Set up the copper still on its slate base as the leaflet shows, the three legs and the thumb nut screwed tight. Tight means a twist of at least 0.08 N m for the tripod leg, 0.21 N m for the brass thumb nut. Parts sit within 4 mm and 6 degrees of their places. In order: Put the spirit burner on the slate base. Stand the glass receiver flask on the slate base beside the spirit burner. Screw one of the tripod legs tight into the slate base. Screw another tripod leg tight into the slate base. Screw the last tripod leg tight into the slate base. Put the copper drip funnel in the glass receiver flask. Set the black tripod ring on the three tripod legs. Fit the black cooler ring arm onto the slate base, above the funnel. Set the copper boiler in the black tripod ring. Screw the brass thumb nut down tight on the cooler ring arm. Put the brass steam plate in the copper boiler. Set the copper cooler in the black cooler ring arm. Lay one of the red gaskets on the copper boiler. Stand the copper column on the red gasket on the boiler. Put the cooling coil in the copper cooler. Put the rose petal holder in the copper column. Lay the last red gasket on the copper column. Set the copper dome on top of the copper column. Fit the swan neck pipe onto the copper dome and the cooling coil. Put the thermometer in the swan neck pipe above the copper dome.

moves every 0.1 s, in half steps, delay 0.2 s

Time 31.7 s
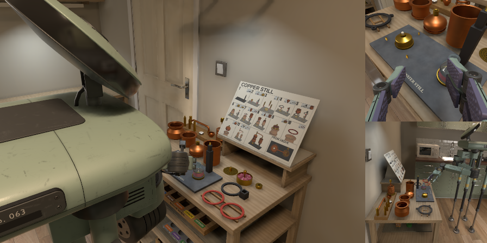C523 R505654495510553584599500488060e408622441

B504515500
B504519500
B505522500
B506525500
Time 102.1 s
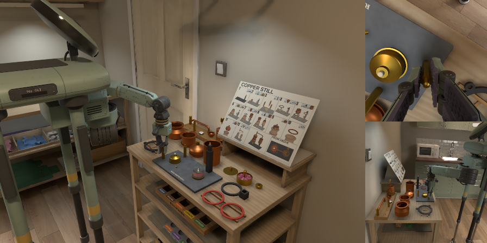C523 R477666549500600500416500554013e394593583

R500500500501614502500e503528509
R500500500503614501500
R500500500502616499500
R500500500500614500500e500530506
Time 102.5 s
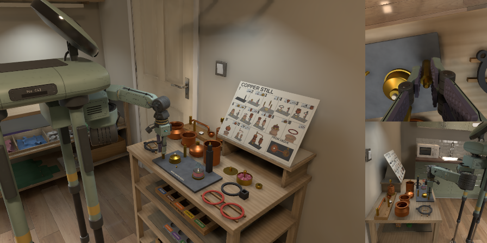C523 R477666549500600500472500596013e395600585

R500500500500614500500
R500500500500612500500e502526506
R500500500500614500500
R500500500500614500500e503524503
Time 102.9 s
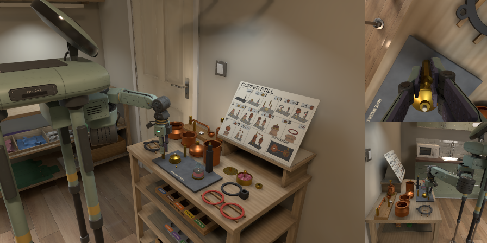C523 R477666549500600500551500586013e395607586

R500500500500616500500
R500500500500616500500
R500500500500616500500e503522503
R499500498500614500500
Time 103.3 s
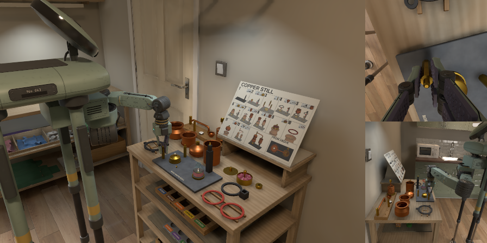C523 R477666549500600500598500520013e396613587

R499500498500612500500
R499500498500602500500e505518502
R499500498500578500500
R499500498500564500500
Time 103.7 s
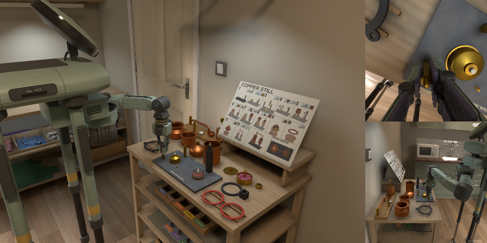C523 R477666549500600501581500441013e396617587

R499500498499562503500
R499500498499558503500e500490500
R499500498500554500500e495466498
R499500498500544500500
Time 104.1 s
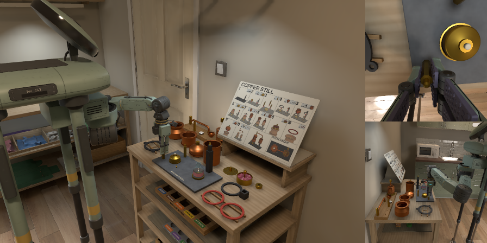C523 R477666549500600500539500408013e397618588

R499500498500538500500e498490501
R499500498498530501500
R499500498498522501500
R499500498500514500500
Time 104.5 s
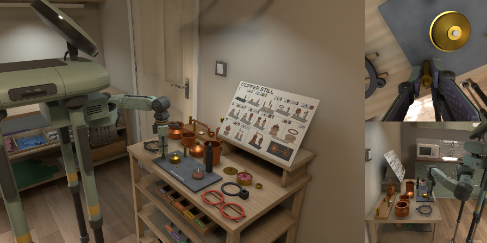C523 R477666549500600501514501401013e396615587

R499500498500508500500
hold
hold
R499500498500500500515
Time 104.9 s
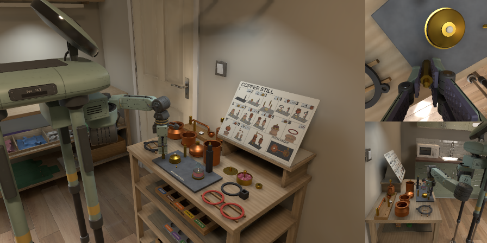C523 R477666549500600501506501400013e396616587

hold
hold
hold
hold
